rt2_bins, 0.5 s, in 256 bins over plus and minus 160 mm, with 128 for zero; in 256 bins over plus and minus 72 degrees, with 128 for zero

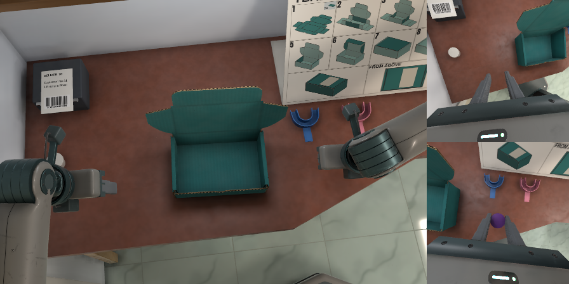R 523 -95 81, 25 -10 -96, -35 -94 1, 38. L 650 403 163, 9 -25 -96, -38 -90 20, 40. Base. Camera 360 283 1072, 30 -14 -94, -42 -91 0

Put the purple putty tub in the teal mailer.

0 176 216 153 128 128 127 198 128 128 128 128 128 128 175 128 128 128
